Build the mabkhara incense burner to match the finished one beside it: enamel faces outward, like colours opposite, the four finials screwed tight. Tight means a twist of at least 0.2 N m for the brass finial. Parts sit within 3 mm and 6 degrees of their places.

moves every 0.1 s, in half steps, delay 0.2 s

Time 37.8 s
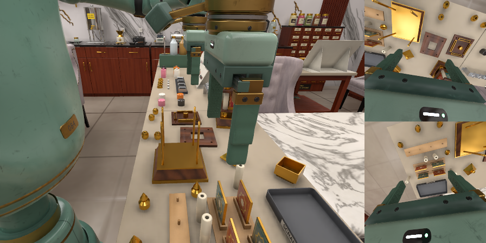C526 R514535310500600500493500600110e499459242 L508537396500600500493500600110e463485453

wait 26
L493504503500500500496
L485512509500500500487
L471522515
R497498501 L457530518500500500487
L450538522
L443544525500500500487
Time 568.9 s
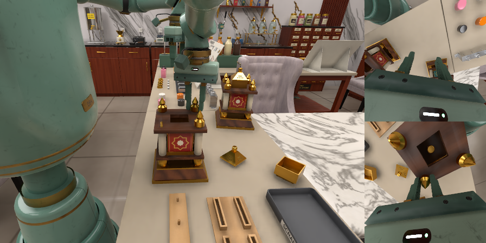C526 R510556382500600499404501527025e500480314 L497536442500600499552501585054e441482488

R500498500500500500515
R500498500500500500514
hold
R498500499
hold
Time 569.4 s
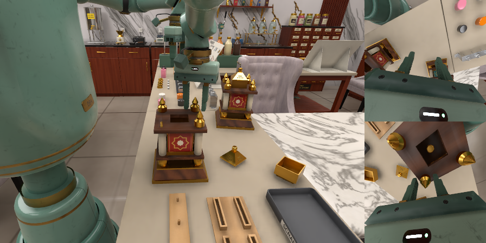C526 R510556382500600499404500528039e500480314 L497536442500600499552501585054e441482488

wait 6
R498500499500500500497
R498500499500500500497
R500498500500500500497
R500498500
R500500500500500500497
R498500499
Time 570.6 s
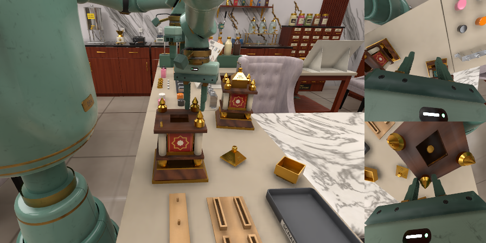C526 R510555382500600499404500528033e500480314 L497536442500600499552501585054e441482488

R498498499500500500497
R500498500
R500500500500500500497
hold
R500500500501500498497
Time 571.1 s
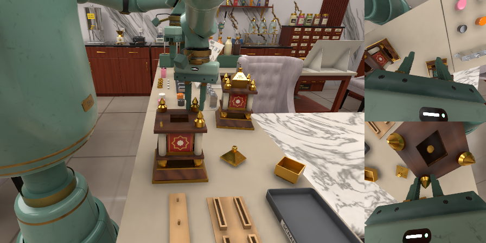C526 R510555382500600499404500528025e500480314 L497536442500600499552501585054e441482488

hold
R498500499500500500500
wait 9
R500500500
hold
hold
hold
R500500500500500500514
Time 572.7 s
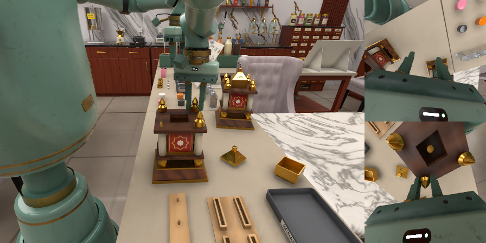C526 R510555382500600499404501528025e500480314 L497536442500600499552501585054e441482488

hold
hold
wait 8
R498498499500486500500
R498498499500462500500
R498500499500446500500
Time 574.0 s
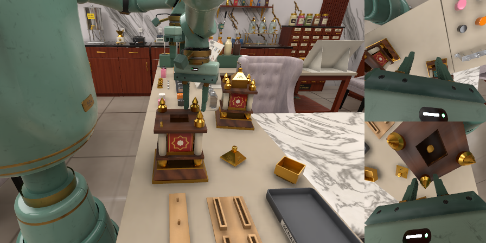C526 R510556382500600499403500526039e500480314 L497536442500600499552501585054e441482488

R500500500500440500500
R500498500500440500500
R500498500500440500500
R498500499500440500500
R500498500500440500500
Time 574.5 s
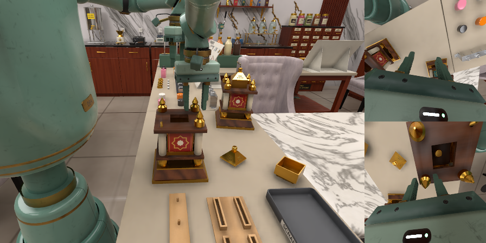C526 R510555382500600499403500474039e500478314 L497536442500600499552501585054e441482488

R500498500500440500500
R498500499500442500500
R498500499500440500500
R498498499499440502500
R497498501500440500500
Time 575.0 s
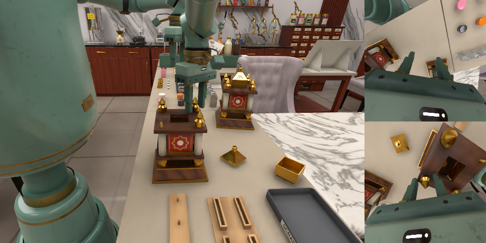C526 R510556382501600500434500425039e500476315 L497536442500600499552501585054e441482488

R499500502500440500500
R500500500500440500500
R500498500500440500500
R498498499500440500500
R498500499500440500500
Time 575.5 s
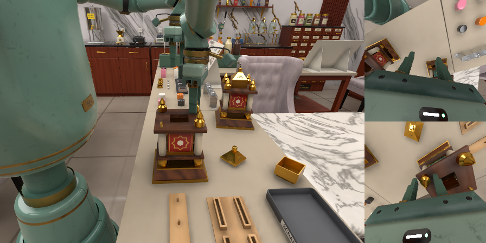C526 R510556382500600500486500401039e500474316 L497536442500600499552501585054e441482488

R500500500500442500500
R501498498500440500500
R501498498500440500500
R500500500500440500500
R499500502500440500500
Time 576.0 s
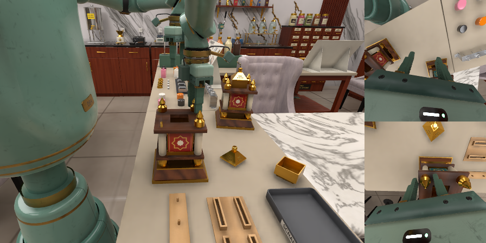C526 R510555382500600500543499410039e500472316 L497536442500600499552501585054e441482488

R498498499500440500500
R498498499499442502500
R500500500499440502500
R500500500500440500500
R500498500500454500500
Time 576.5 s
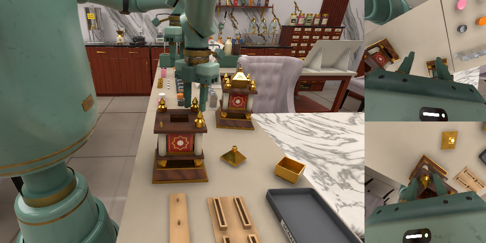C526 R510555382500600499585500448039e499471317 L497536442500600499552501585054e441482488

R498498499500480500500
hold
hold
hold
R500500500
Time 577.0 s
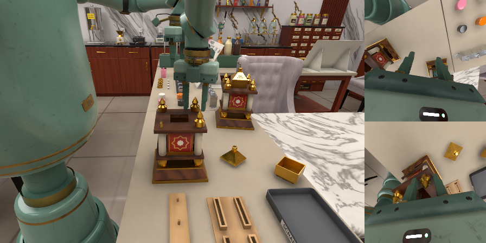C526 R510555382500600499596500472039e499470317 L497536442500600499552501585054e441482488

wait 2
R500498500500500500497
hold
R498498499500500500497
R498500499500500500497
R500500500500500500497
R500500500500500500497
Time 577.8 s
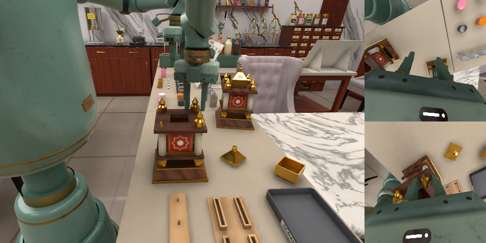C526 R510555382500600499596500472033e499470317 L497536442500600499552501585054e441482488

R498498499500500500497
R498498499501500498497
R500500500501500498497
R500500500500500500497
R500500500500500500497
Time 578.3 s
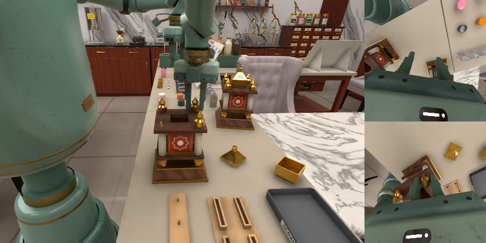C526 R510555382501600500596499472025e499470317 L497536442500600499552501585054e441482488

hold
R498500499500500500497
R498500499500500500497
R498500499500500500497
R498500499500500500497
R500500500500500500497
R500500500500500500497
hold
R498500499500500500497
R498500499500500500497
R498500499500500500497
R500500500500500500497
R500500500500500500497
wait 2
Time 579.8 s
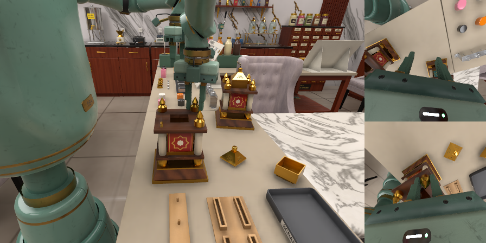C526 R510555382500600500596499472025e499470317 L497536442500600499552501585054e441482488

R498500499500500500497
R498500499500500500497
hold
R498500499500500500497
R500500500500500500497
R500500500500500500497
R500500500500502500500
R500500500500512500500
R498500499500524500500
R498500499500530500500
R500500500500530500497
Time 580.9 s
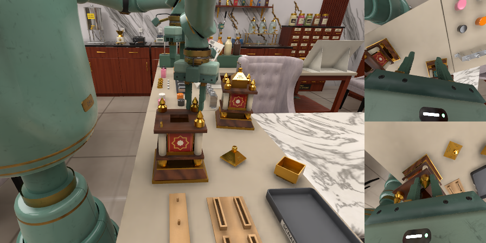C526 R510555382500600500593500463025e499471317 L497536442500600499552501585054e441482488

R500500500500530500500
R500500500500530500500
R500498500500530500500
R498498499500530500500
R498498499500530500500
